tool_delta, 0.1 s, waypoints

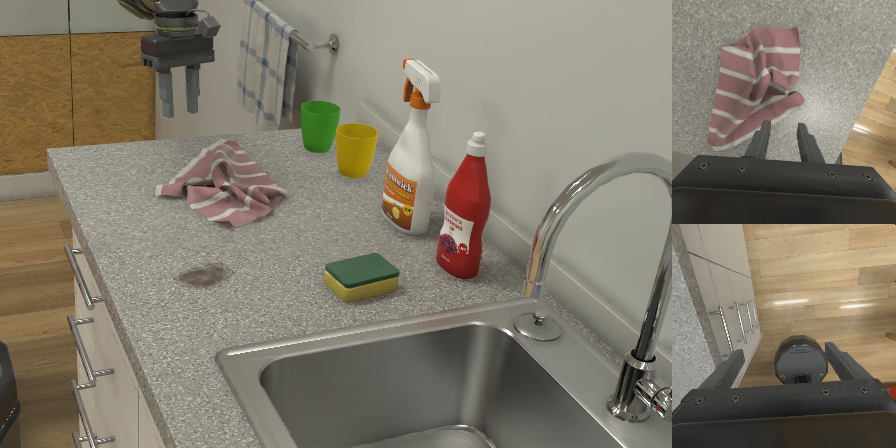R -510 592 1258, 0 100 0, -91 0 -41, 110. L -204 590 1518, 8 99 -11, -78 -1 -63, 35. Camera 1643, 4 46 89, 100 -9 0

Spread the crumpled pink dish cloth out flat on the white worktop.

R500500500500500500500 L501502505500500499500
